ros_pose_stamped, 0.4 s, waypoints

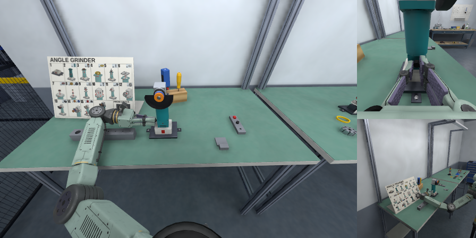R 713 218 73, 18 -97 -14, -98 -18 0, 13. Base. Head 9 39. Camera 241 13 482, 77 12 -63, 15 -99 0
pose: {position: {x: 0.7134, y: 0.2178, z: 0.0730}, orientation: {x: 0.579, y: -0.484, z: 0.504, w: 0.420}}
gripper: {position: 0.0135}
base: {forward: 0.0000, left: 0.0000, turn_left: 0.000}
head: {pan: 0.149, tilt: 0.679}

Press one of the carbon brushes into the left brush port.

pose: {position: {x: 0.7150, y: 0.2069, z: 0.0731}, orientation: {x: 0.579, y: -0.484, z: 0.503, w: 0.421}}
gripper: {position: 0.0000}
base: {forward: 0.0000, left: 0.0001, turn_left: 0.000}
